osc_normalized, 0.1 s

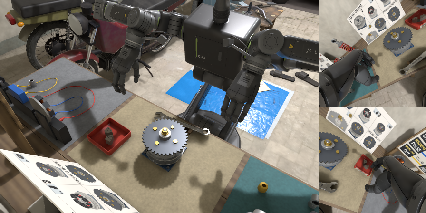R 521 -123 182, 0 0 -100, 100 -1 0, 59, tips 15 10 124, 24 83 125, 6 84 125, -10 40 66, -21 39 59. L 436 228 192, 0 0 -100, -100 2 0, 40, tips 15 -19 124, 21 -74 125, 4 -74 125, -13 -75 122, -27 -77 109. Base. Camera 976 347 713, -57 -42 -70, -59 81 0

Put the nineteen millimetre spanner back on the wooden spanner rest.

done
